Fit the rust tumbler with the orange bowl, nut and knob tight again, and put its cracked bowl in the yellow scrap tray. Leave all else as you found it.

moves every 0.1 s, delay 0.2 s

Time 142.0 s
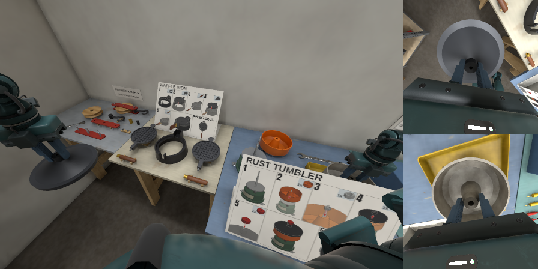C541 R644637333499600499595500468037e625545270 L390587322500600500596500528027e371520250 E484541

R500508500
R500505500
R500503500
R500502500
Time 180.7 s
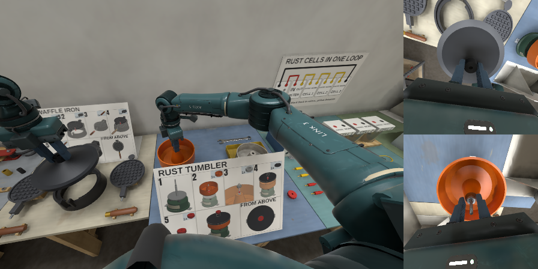C541 R467616358500600500562500421026e536548328 L390588322500600500596500528027e371521250 E484541

R499500500500447500500
R500500500500447500500
R500500500500447500500
R500500500500447500500
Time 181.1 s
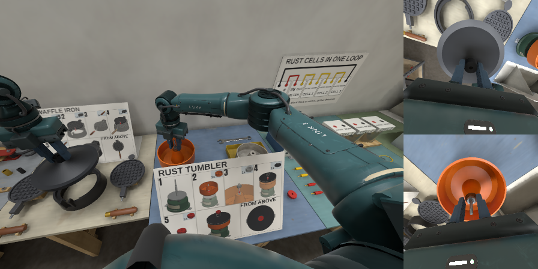C541 R467616359500600500600500500026e535548328 L390588322500600500596500528027e371521250 E484541

R500500500500447500500
R500500500500447500500
R500500500500447500500
R500500500500447500500
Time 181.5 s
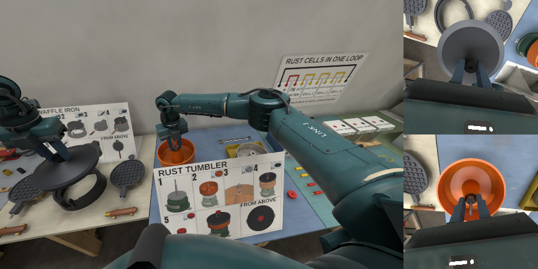C541 R467616358500600500576500565026e535549328 L390588322500600500596500528027e371521250 E484541

R500499500500447499500
R500499500500447499500
R500500500500447500500
R500500500500447500500
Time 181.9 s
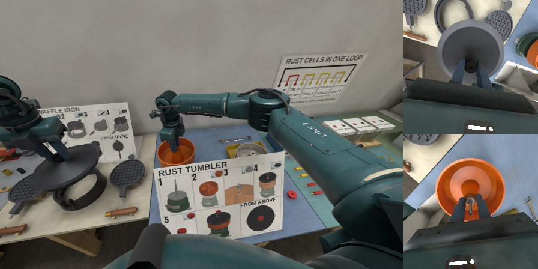C541 R467615359500600500506500600026e535549328 L390588322500600500596500528027e371521250 E484541

R500500500500447500500
R500500500500447500500
R500500500500447500500
R500500500500447499500
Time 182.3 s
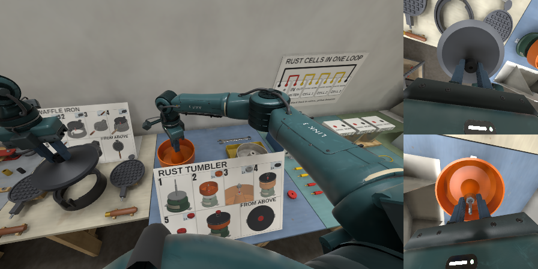C541 R467615358500600500432500573026e536549328 L390588322500600500596500528027e371521250 E484541

R500500500500447499500
R500500500500447500500
R500500500500447500500
R500500500500447499500
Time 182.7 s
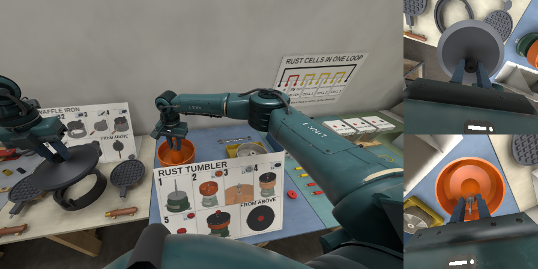C541 R467615358500600500400500501026e536549328 L390588322500600500596500528027e371521250 E484541

R500500500500448499500
R500500500500466500500
R500500500500486500500
hold
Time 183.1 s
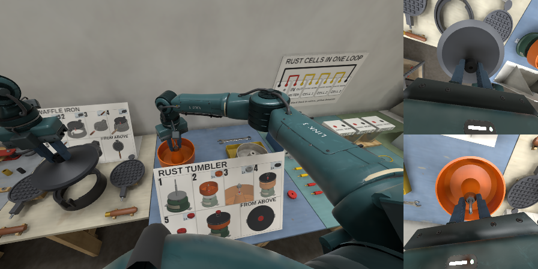C541 R467616358500600500423500436026e536549328 L390588322500600500596500528027e371521250 E484541

hold
R500500500500500500474
hold
hold
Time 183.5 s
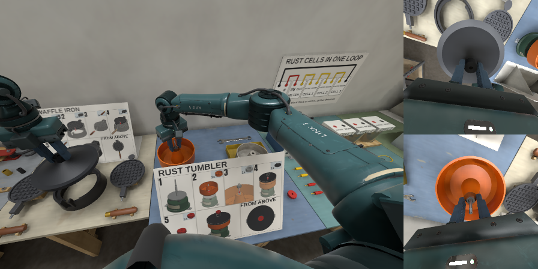C541 R467616358500600500424500435022e536549328 L390588322500600500596500528027e371521250 E484541

hold
R500500500500502500500
R500500500500519500500
R500500500500540500500
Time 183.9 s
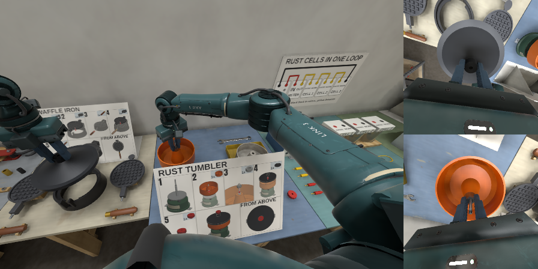C541 R467616358500600500423500436016e536549328 L390588322500600500596500528027e371521250 E484541

R500500500500550500500
R500500500500552501500
R500500500500552501500
R500500500500553501500
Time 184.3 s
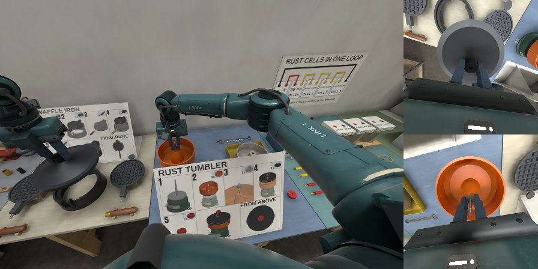C541 R467616358500600500400500499016e535549328 L390588322500600500596500528027e371521250 E484541

R500500500500553501500
R499500500500553501500
R499500500501554501500
R499500500501553501500
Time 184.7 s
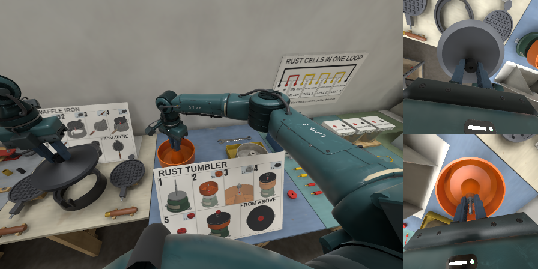C541 R468616358500600499430500571016e535549328 L390588322500600500596500528027e371521250 E484541

R499500500500553501500e499497501
R499500501500553501500
R499500501501553501500
R499500501501553501500
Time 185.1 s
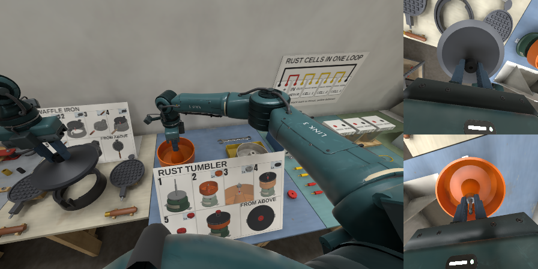C541 R468615358500600499503501600016e535548328 L390587322500600500596500528027e371520250 E484541

R499500501501553501500
R499500501501553501500
R499500501501553501500
R499500502501553501500
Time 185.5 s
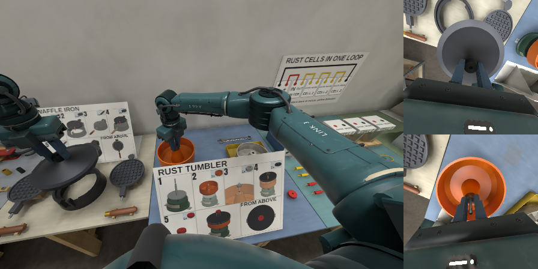C541 R468615358500600499574500567016e536548328 L390587322500600500596500528027e371520250 E484541

R499500502501553500500
R499500502501553500500
R500500502501553501500
R500500502501553501500
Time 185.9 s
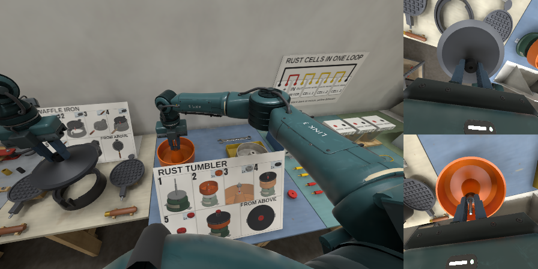C541 R467615358500600499599500483016e535548328 L390587322500600500596500528027e371520250 E484541

R500500502501554500500
R500500502501553500500
R500500502501553501500
R500500501501552501500
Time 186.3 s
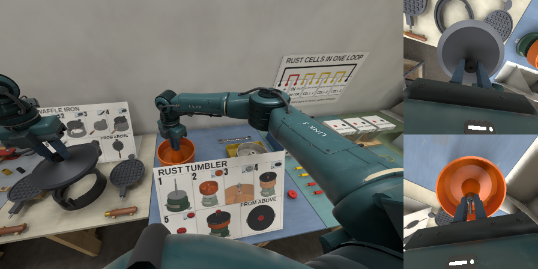C541 R467615358500600500564499423016e535548328 L390587322500600500596500528027e371520250 E484541

R501500501501535500500
R501500501500514500500
R501500501500503500500
hold
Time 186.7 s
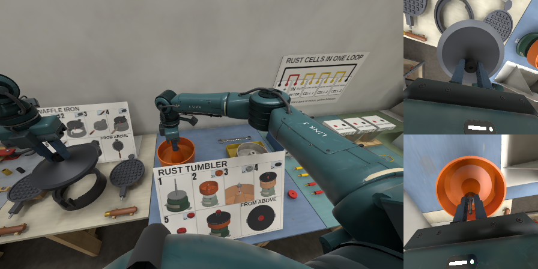C541 R467615358500600500518500402016e536548328 L390587322500600500596500528027e371520250 E484541

R501500501500500500515
R501500501500500500510
hold
hold
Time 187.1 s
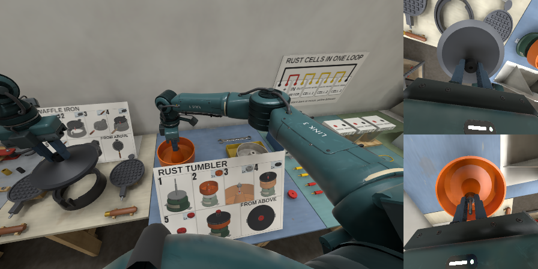C541 R468615359500600500517500402026e536548328 L390587322500600500596500528027e371520250 E484541

R499500500500498500500
R499500500500482500500
R500500499500461500500
R500500499500450500500
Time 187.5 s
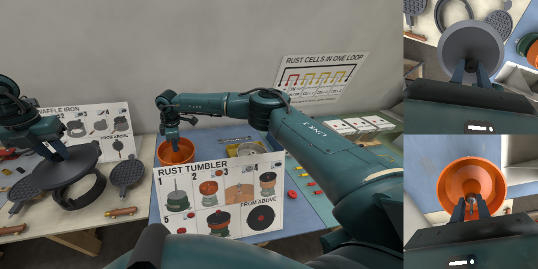C541 R467615359500600500528500404026e535548328 L390587322500600500596500528027e371520250 E484541

R500500500500447500500
R500500500500447499500
R500500500500447499500
R500499500500447500500
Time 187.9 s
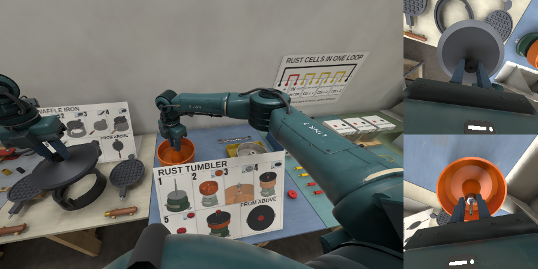C541 R467615358500600500592500461026e535548328 L390587322500600500596500528027e371520250 E484541

R500499500500447500500
R500500500500447500500
R500500500500447500500
R500500500500447500500
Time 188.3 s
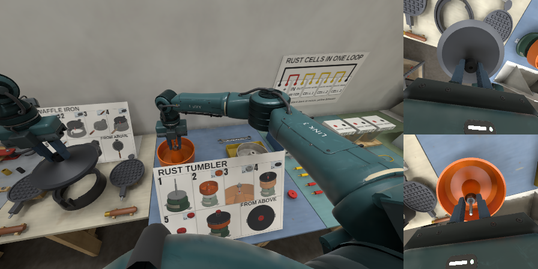C541 R467615358500600500595500530026e535548328 L390587322500600500596500528027e371520250 E484541

R500500500500447500500
R500500500500447500500
R500500500500447499500
R500500500500447499500
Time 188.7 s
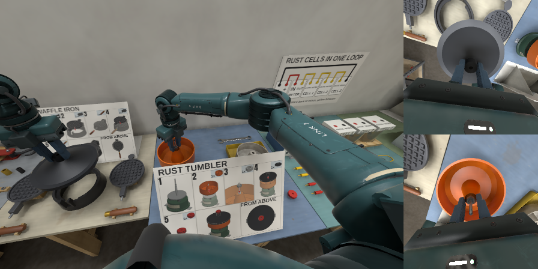C541 R467615358500600500544500590026e536549328 L390587322500600500596500528027e371520250 E484541

R500500500500447500500
R500500500500447500500
R500500500500447500500
R500500500500447500500
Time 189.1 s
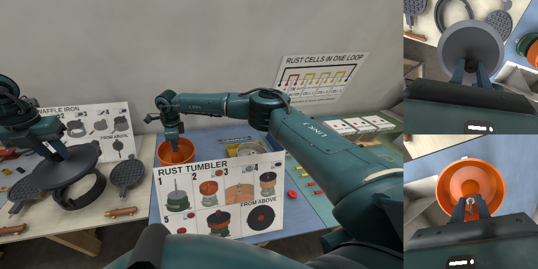C541 R467615358500600500466500594026e536549328 L390587322500600500596500528027e371520250 E484541

R500500500500447500500
R500500500500447499500
R500500500500447499500
R500500500500447499500
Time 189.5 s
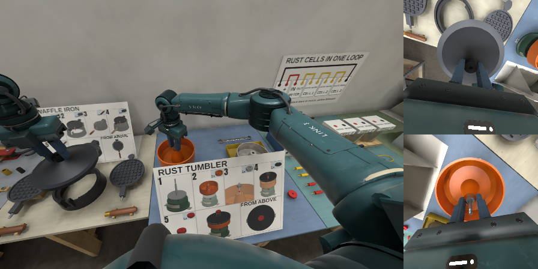C541 R467615358500600500405500531026e536549328 L390587322500600500596500528027e371520250 E484541

R500500500500447500500
R500500500500448500500
R500500500500449499500
R500500500500465499500
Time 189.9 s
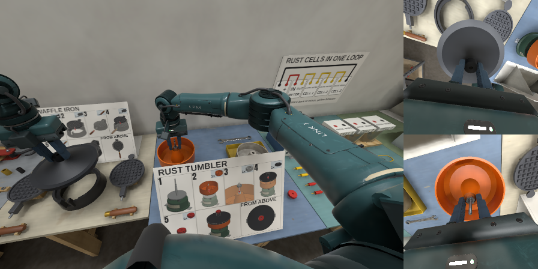C541 R467615358500600500407500462026e536549328 L390587322500600500596500528027e371520250 E484541

R500500500500486500500
hold
hold
R500500500500501500474
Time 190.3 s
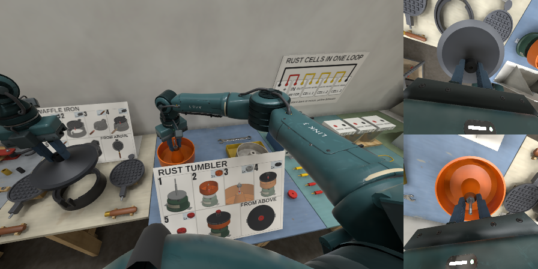C541 R467615358500600500424500435026e536549328 L390587322500600500596500528027e371520250 E484541

hold
hold
hold
hold
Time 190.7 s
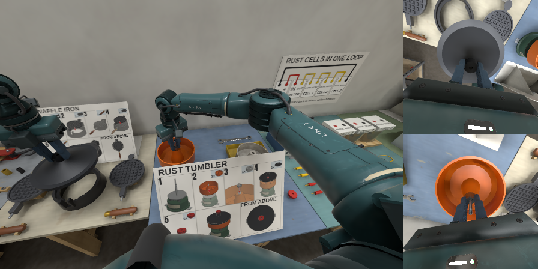C541 R467615358500600500423500436016e536549328 L390587322500600500596500528027e371520250 E484541

hold
R500500500500508500500
R500500500500529500500
R500500500500546500500e498497500
R500500500500552501500
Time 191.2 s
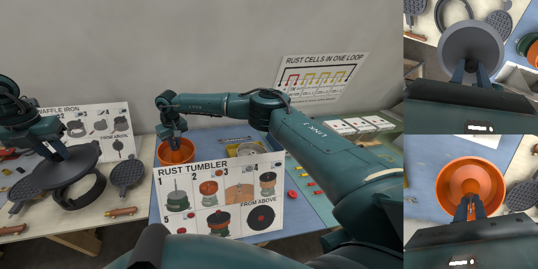C541 R467615358500600500412500452016e536549328 L390587322500600500596500528027e371520250 E484541

R500500500500552501500
R500500500500553501500
R500500500500553501500
R499500500500553501500
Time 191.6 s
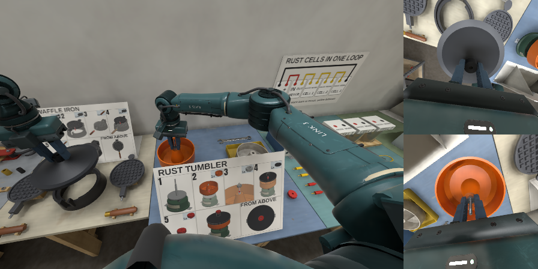C541 R468615358500600500408500538016e535548328 L390588322500600500596500528027e371521250 E484541

R499500500500553501500
R499500500501553501500
R499500500501553501500
R499500500501553501500
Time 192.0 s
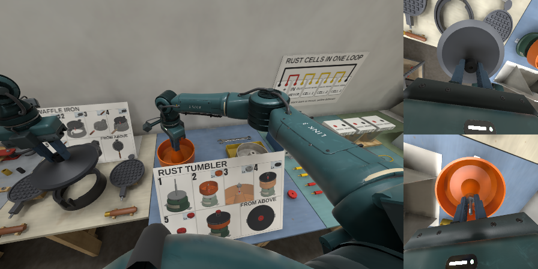C541 R468615358501600500454501589016e535548328 L390588322500600500596500528027e371521250 E484541

R499500501501553501500
R499500501501553501500
R499500501501553501500
R499500501501553501500
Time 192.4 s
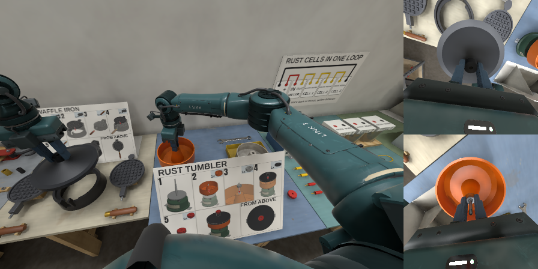C541 R468615358501600499542500591016e535549328 L390588322500600500596500528027e371521250 E484541

R499500501501553501500
R499500501501553501500
R499500502501553501500e501496500
R499500502501553501500
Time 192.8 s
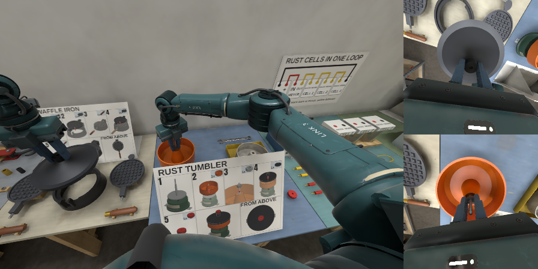C541 R467615358500600499591500542016e535549328 L390588322500600500596500528027e371521250 E484541

R499500502501553500500
R500500502501553500500
R500500502501553501500
R500500502501553501500
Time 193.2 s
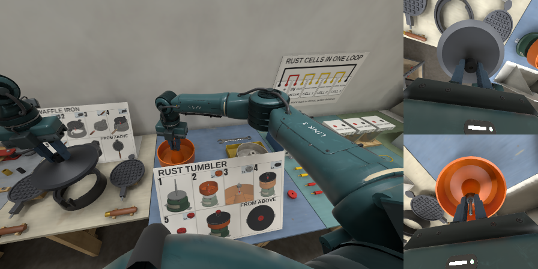C541 R467616358500600499589499455016e535548328 L390588322500600500596500528027e371521250 E484541

R500500502501553500500
R500500501501554500500
R500500501501545500500
R500500501501524500500
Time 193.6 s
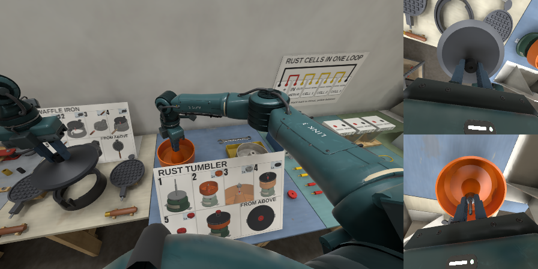C541 R467616358500600500530500405016e535548328 L390588322500600500596500528027e371521250 E484541

hold
R500500501500501500500
hold
hold
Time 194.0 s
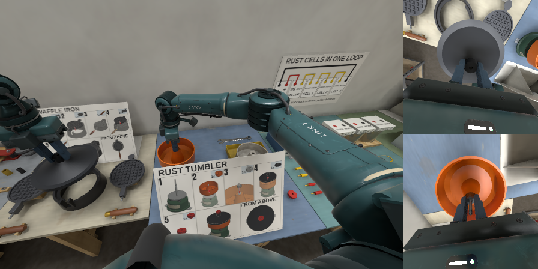C541 R467616358500600500517500402016e535549328 L390588322500600500596500528027e371521250 E484541

R501500501501500500514
R501500501501500500510
hold
hold
R500500500500491500500
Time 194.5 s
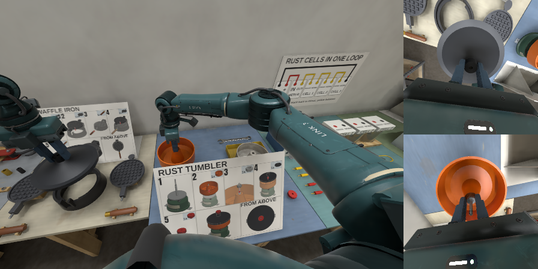C541 R467616359500600500517500401026e535548328 L390588322500600500596500528027e371521250 E484541

R500500500499471500500
R500500500499454500500
R499500499500448500500
R499500499500447500500
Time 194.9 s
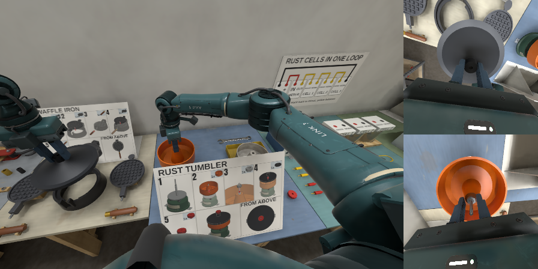C541 R468616359500600500545500411026e535549328 L390588322500600500596500528027e371521250 E484541

R500500500500447499500
R500500500500447499500
R500500500500447500500
R500499500500447500500
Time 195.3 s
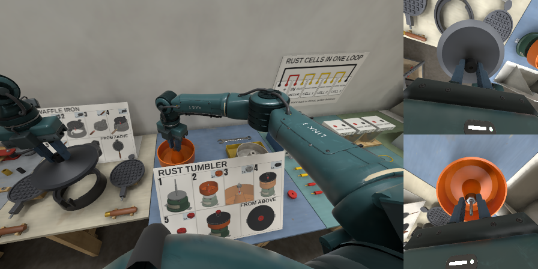C541 R467616358500600500598499480026e535549328 L390588322500600500596500528027e371521250 E484541

R500500500500447500500
R500500500500447500500
R500500500500447500500
R500500500500447500500
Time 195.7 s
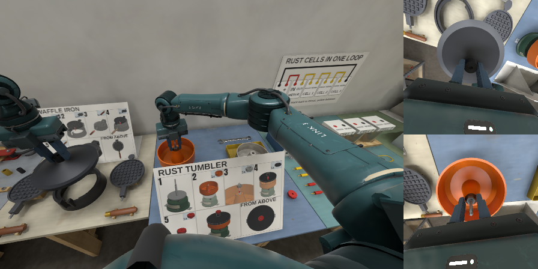C541 R467616358500600500587500549026e535549328 L390588322500600500596500528027e371521250 E484541

R500500500500447500500
R500500500500447499500
R500500500500447499500
R500500500500447500500
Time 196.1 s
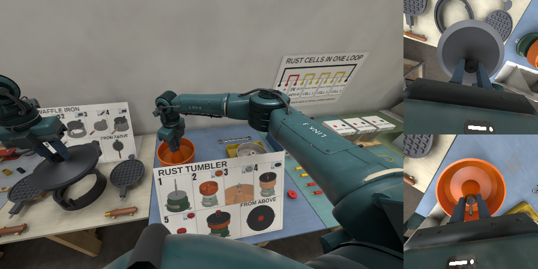C541 R467616358500600500516500599026e535549328 L390588322500600500596500528027e371521250 E484541

R500500500500447500500
R500500500500447500500
R500500500500447499500
R501500500500447499500
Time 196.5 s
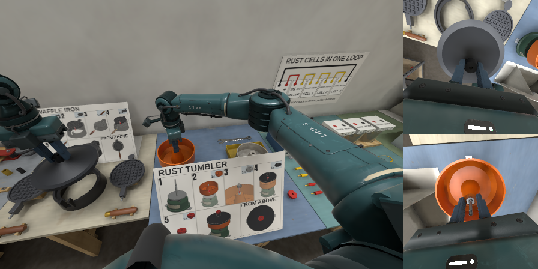C541 R467616358500600500440500580026e536549328 L390588322500600500596500528027e371521250 E484541

R500500500500447500500
R500500501500447500500
R500500500500447499500
R500500500500447499500
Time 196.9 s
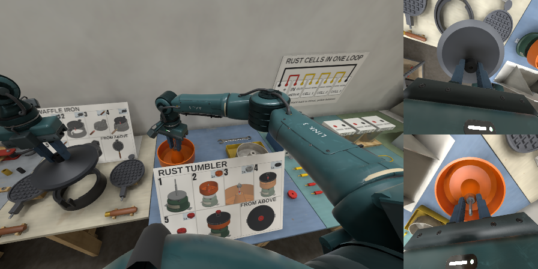C541 R467616359500600500401500512026e536549328 L390588322500600500596500528027e371521250 E484541

R500499500500447499500
R500500500500455500500
R500500500500476500500
hold
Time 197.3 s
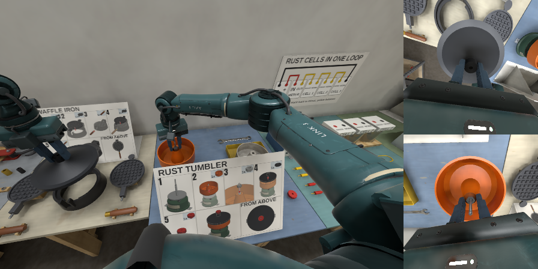C541 R467616358500600500416500446026e536549328 L390588322500600500596500528027e371521250 E484541

hold
R500500500500500500474
hold
hold
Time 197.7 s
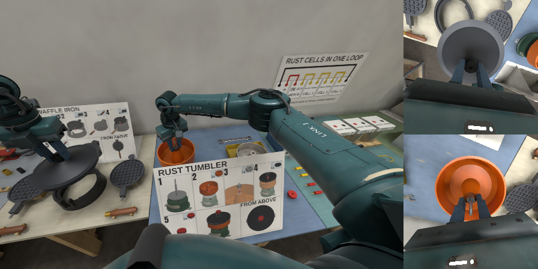C541 R467616359500600500424500435026e536549328 L390588322500600500596500528027e371521250 E484541

hold
R500500500500502500500
R500500500500519500500
R500500500500540500500
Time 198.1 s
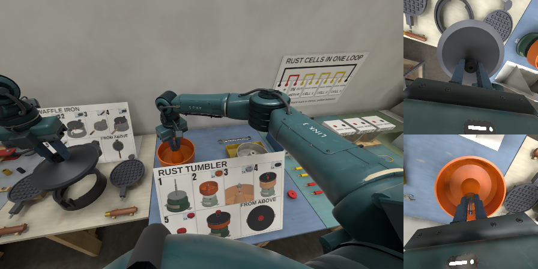C541 R467616358500600500424500435016e536549328 L390588322500600500596500528027e371521250 E484541

R500500500500550500500
R500500500500552501500
R500500500500553501500
R500500500500553501500
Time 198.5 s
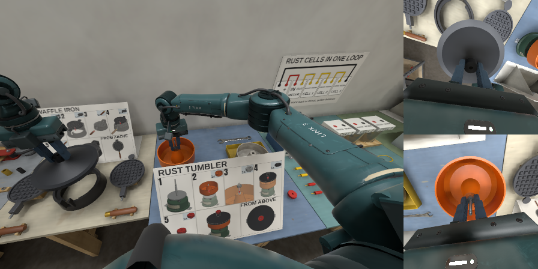C541 R467616359500600500401500489016e535549328 L390588322500600500596500528027e371521250 E484541

R500500500500553501500
R499500500500553501500e500497500
R499500500500553501500
R499500500501553501500
